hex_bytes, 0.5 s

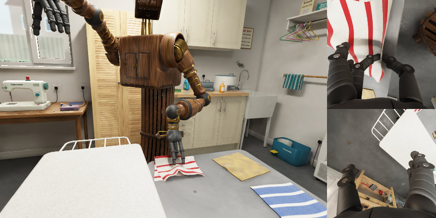R -404 -114 628, 0 100 0, 88 0 -47, 126, tips 0 -75 145, 23 74 147, 0 74 147, -23 74 147. L 69 453 788, 6 98 -21, -24 21 95, 0, tips 0 9 142, 23 -78 145, 0 -7 145, -23 -78 145. Camera 1220, 1 24 97, 100 -3 0

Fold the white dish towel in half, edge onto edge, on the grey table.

800800800800800800000800800800800800800800800800800800800800800800800800800FFF800800800800800800800800800800800800
